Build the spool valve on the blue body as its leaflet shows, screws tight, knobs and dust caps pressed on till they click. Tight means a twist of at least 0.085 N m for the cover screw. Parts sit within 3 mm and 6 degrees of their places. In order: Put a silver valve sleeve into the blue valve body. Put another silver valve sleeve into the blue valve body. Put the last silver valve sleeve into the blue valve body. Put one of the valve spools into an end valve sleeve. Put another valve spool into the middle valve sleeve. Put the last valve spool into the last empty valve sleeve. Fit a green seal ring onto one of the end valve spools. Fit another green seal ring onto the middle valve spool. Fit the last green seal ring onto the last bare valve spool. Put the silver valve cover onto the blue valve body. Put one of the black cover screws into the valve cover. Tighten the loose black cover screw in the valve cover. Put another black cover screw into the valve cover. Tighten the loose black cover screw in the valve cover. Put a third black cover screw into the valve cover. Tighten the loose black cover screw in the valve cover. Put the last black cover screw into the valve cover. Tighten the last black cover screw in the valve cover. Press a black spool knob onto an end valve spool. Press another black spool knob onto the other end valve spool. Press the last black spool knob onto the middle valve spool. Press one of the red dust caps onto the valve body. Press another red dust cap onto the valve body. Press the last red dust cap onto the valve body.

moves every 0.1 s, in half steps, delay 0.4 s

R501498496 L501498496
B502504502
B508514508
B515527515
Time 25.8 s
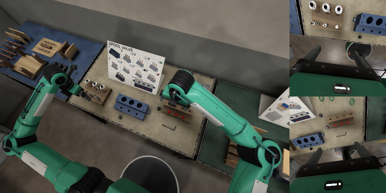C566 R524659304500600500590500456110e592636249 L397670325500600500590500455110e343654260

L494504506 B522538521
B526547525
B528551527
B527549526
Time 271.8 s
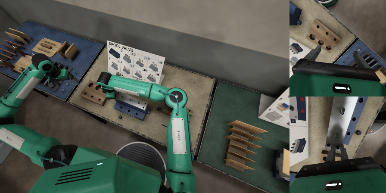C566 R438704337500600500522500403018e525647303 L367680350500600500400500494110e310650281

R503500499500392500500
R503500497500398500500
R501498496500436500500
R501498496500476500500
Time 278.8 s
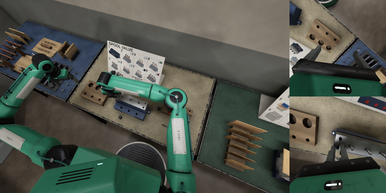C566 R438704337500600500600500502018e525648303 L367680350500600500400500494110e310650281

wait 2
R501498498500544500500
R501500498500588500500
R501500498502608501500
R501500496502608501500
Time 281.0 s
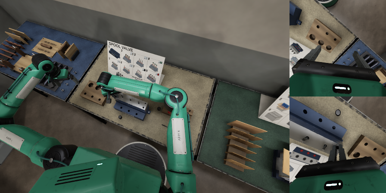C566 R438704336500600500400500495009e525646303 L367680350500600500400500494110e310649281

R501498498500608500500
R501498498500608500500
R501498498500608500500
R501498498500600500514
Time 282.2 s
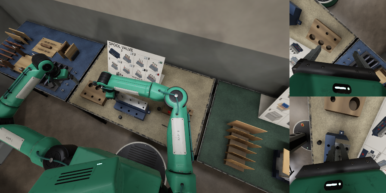C566 R438704336500600500504500600019e525644303 L367680350500600500400500494110e310649281

R501498498500392500500
R501498496500392500500
R501498496502392501500
R501500496502392501500
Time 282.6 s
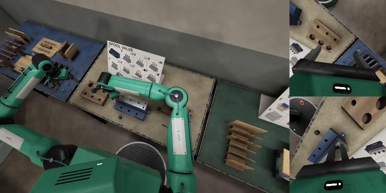C566 R438704336499600500439500579019e525645303 L367680350500600500400500494110e310649281

R503498499500392500500
R501498498500394500500
R501498498502394501500
R501498496502392501500
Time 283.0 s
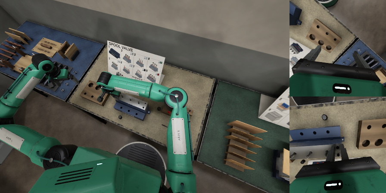C566 R438704336500600500401500511019e526646303 L367680350500600500400500494110e310649281

R501498496500392500500
R501498498500392500500
R501498498500392500500
R503498499502392501500
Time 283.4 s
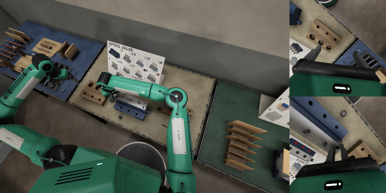C566 R438704336500600500422500437019e526646303 L367680350500600500400500494110e310649281

R501498496502394501500
R501498496500394500500
R501498496500392500500
R501498498500392500500e496512501
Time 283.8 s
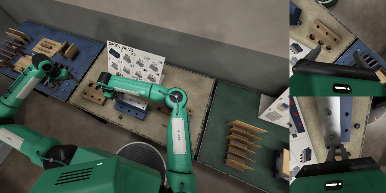C566 R438704337500600500491500400019e526647303 L367680350500600500400500494110e310649281

R501498498500392500500
R501498496500392500500
R503496497500392500500
R503498497500400500500
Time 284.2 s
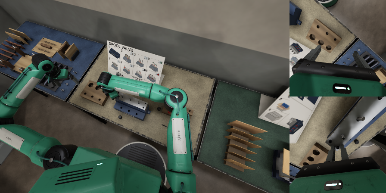C566 R438704337500600500564500423019e526648303 L367680350500600500400500494110e310649281

R501498498500436500500
R501498498
hold
R501498496500500500481
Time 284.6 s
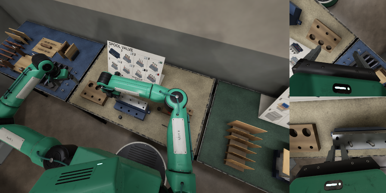C566 R438704336500600500600500490019e526649303 L367680350500600500400500494110e310650281

hold
hold
hold
hold
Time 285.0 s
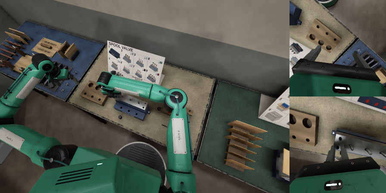C566 R438704336500600500600500501010e526649304 L367680350500600500400500494110e310650281

hold
R501500498500544500500
R501500498500590500500
R501500496500606500500
R501500496500608500500
R501500496500608500500
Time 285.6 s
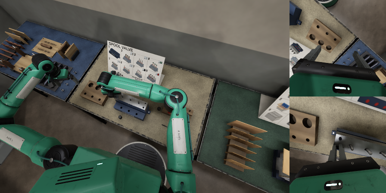C566 R438704336500600500599500489009e526649304 L367680350500600500400500494110e310650281

R501500496500608500500
R501500498500608500500
R501500498500608500500
R501500498500608500500
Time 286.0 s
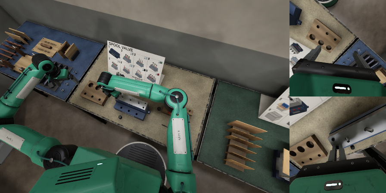C566 R438704336500600500562500421009e526648303 L367680350500600500400500494110e310650281

R501498498500608500500e496506501
R501498498500608500500
R501498498500608500500
R501498498500606500500
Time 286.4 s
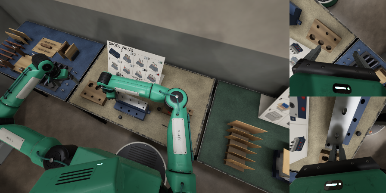C566 R438704336500600500487500401009e526647303 L367680350500600500400500494110e310650281

R501498498500608500500
R501498498500608500500
R501498498500608500500
R501498498500608500500
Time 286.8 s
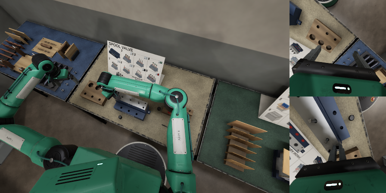C566 R438704336500600500420500440009e526647303 L367680350500600500400500494110e310650281

R501498498500608500500
R501498498500608500500
R501498496500606500500
R501498498500608500500
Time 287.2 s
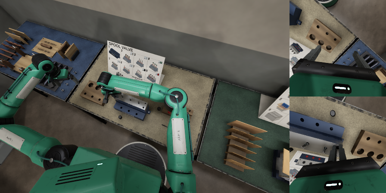C566 R438704336500600500401500515009e526646303 L367680350500600500400500494110e310650281

R501498498500608500500
R501498498500608500500
R501498496500600500514
R501498496500564500509e493506502
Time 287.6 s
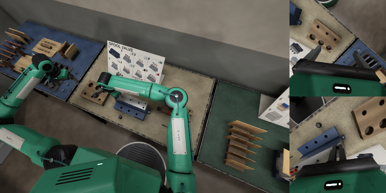C566 R438704336500600500442500581009e526645303 L367680350500600500400500494110e310650281

hold
hold
R503498499500492500500
R503498499500456500500
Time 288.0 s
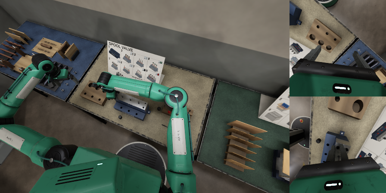C566 R438704336500600500504500600018e525644303 L367680350500600500400500494110e310650281

R501498496500416500500
R501498496500396500500
R501498496502394501500
R501496498502394501500
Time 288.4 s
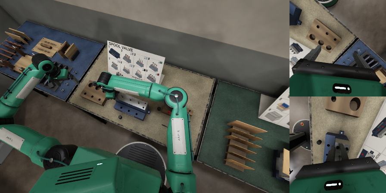C566 R438704336500600500493500600018e525645303 L367680350500600500400500494110e310649281

R501496498500392500500
R501498496500392500500
R501500496500394500500
R501498498502394501500
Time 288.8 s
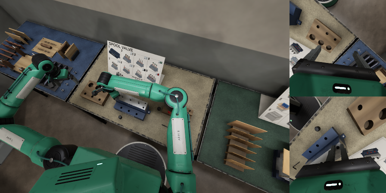C566 R438704336500600500425500566018e526646303 L367680350500600500400500494110e310649281

R501498498502392501500
R501498498500392500500
R501498498500394500500
R501498498500394500500
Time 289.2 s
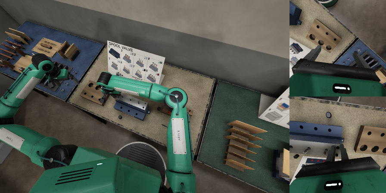C566 R438704336500600500400500493018e525647303 L367680350500600500400500494110e310649281

R503498497502392501500
R501498496502392501500
R501498498500394500500
R501498498500394500500
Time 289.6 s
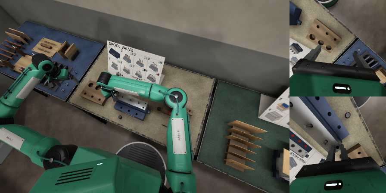C566 R438704336500600500435500424018e525647303 L367680350500600500400500494110e310649281

R501498496500394500500
R501498496500392500500
R501498496500392500500
R503498499500394500500
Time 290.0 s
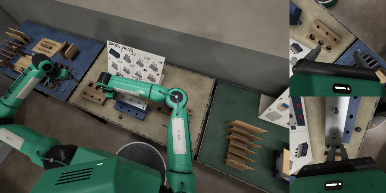C566 R438704337500600500508500400018e525648303 L367680350500600500400500494110e310649281

R503498499500394500500
R501498496500392500500
R501498496500400500500
R501498498500438500500
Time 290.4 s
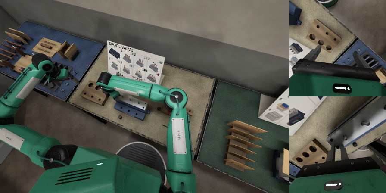C566 R438704336500600500576500435018e526648303 L367680350500600500400500494110e310649281

R501498498500476500500
hold
R501498496500500500482
hold
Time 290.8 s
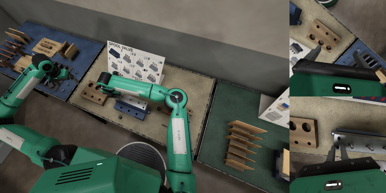C566 R438704337500600500600500496018e526648304 L367680350500600500400500494110e310649281

hold
hold
hold
hold
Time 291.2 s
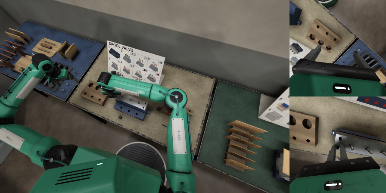C566 R438704336500600500600500498009e526648304 L367680350500600500400500494110e310649281

R501498496502544501500
R501498496502588501500
R501498496500606500500
R501498496500608500500
R501498496500608500500e496510501
R501498496500606500500
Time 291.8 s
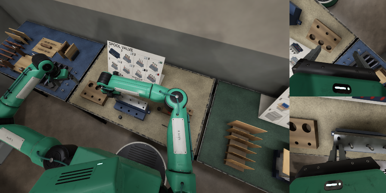C566 R438704336500600501595500467009e526648303 L367680350500600500400500494110e310649281

R501498496499606502500
R501498496500608500500
R501498496500608500500
R501498496500606500500
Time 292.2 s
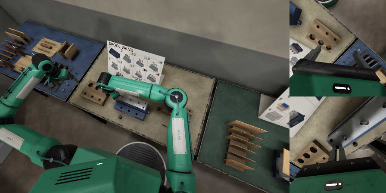C566 R438704336500600500543500410009e526649304 L367680350500600500400500494110e310649281

R501498496500606500500
R501498496500608500500
R501498496500608500500
R501498496500606500500
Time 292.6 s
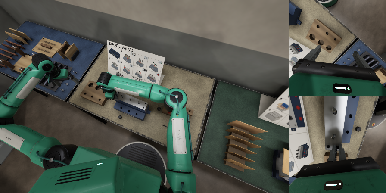C566 R438704336500600500466500406009e526648304 L367680350500600500400500494110e310649281

R501498496500606500500
R501498496500608500500
R501498496500608500500
R501498496500606500500
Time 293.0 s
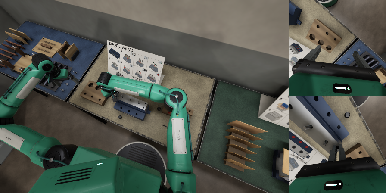C566 R438704336500600500409500458009e525647304 L367680350500600500400500494110e310649281

R501498496500606500500
R501498496500608500500
R501498496500608500500
R501498496500608500500
